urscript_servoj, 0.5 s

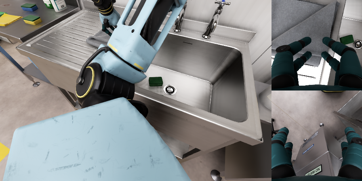R joints 145 54 -126 110 -59 91 136, 418 -242 1033, 0 0 -100, 0 100 0, 112, tips 19 -66 131, 19 66 131, -19 66 131, -19 -66 131. L joints 133 15 87 111 80 60 -166, 190 678 983, 25 36 -90, 82 -57 0, 22, tips 19 19 131, 19 -19 131, -19 -19 131, -19 19 131. Torso joints 611. Camera 77 70 1302, 20 56 -80, 94 -34 0
servoj([2.5221, 0.9426, -2.2046, 1.9162, -1.0310, 1.5855, 2.3737]) # right
rq_move(0) # right
set_thumb([0.019, -0.066, 0.131]) # right
set_index([0.019, 0.066, 0.131]) # right
set_middle([-0.019, 0.066, 0.131]) # right
set_ring([-0.019, -0.066, 0.131]) # right
servoj([2.3139, 0.2633, 1.5153, 1.9335, 1.3993, 1.0480, -2.9042]) # left
rq_move(205) # left
set_thumb([0.019, 0.019, 0.131]) # left
set_index([0.019, -0.019, 0.131]) # left
set_middle([-0.019, -0.019, 0.131]) # left
set_ring([-0.019, 0.019, 0.131]) # left
set_torso([0.611])

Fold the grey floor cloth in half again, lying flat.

servoj([2.3245, 0.2741, 1.5168, 1.9318, 1.3976, 1.0553, -2.9339]) # left
rq_move(204) # left
set_thumb([0.019, 0.020, 0.131]) # left
set_index([0.019, -0.020, 0.131]) # left
set_middle([-0.019, -0.020, 0.131]) # left
